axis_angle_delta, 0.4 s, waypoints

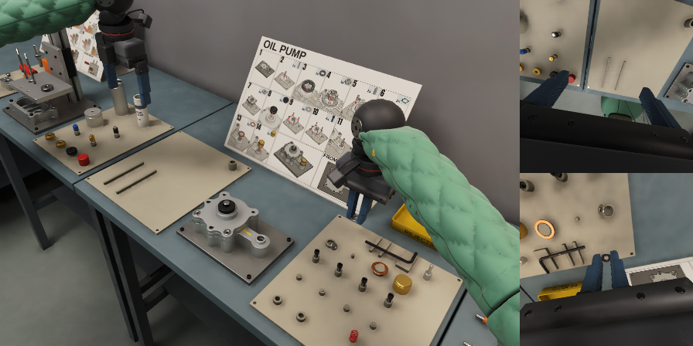R 834 -166 839, 0 0 -100, 0 100 0, 14. L 699 361 983, -1 0 -100, 0 -100 0, 110. Base. Camera 251 -380 1388, 62 50 -61, 64 -77 3

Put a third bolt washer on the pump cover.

right position: -3.6 4.4 3.1; rotation: 0.52 0.84 -0.13 0.1; gripper: 1.2
left position: 0.0 0.0 0.0
base: 0.0 0.0 0.0
